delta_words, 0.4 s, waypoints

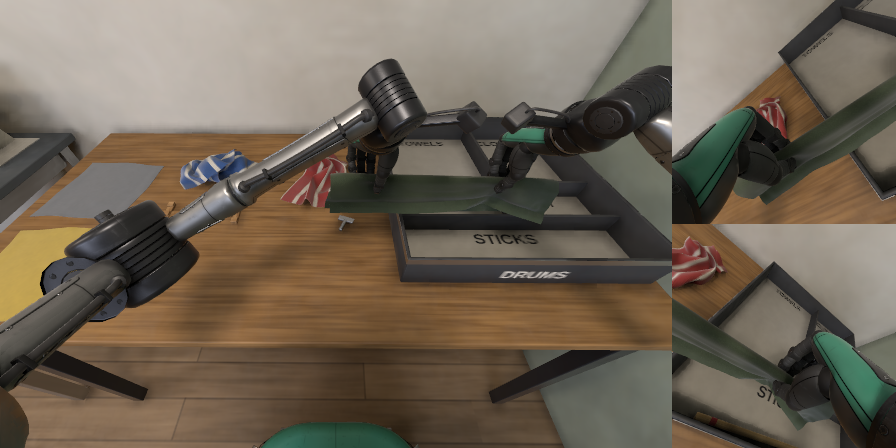R 302 322 394, 0 100 0, 1 0 100, 2, tips 16 37 123, 21 54 125, 4 54 124, -12 57 121, -27 55 109. L 76 321 396, 0 100 0, -1 0 -100, 0, tips 16 -35 124, 22 -50 126, 4 -47 124, -12 -51 121, -27 -51 110. Base. Head 0 43. Camera 536, 0 74 67, 100 0 0

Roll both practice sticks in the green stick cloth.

R right 0 tipaway 0 close 2t500506498i500496498m500500500r500499501l499499500 L left 1 tipnear 1t500488497i499507498m500499500r500500501l500503500 B500517500
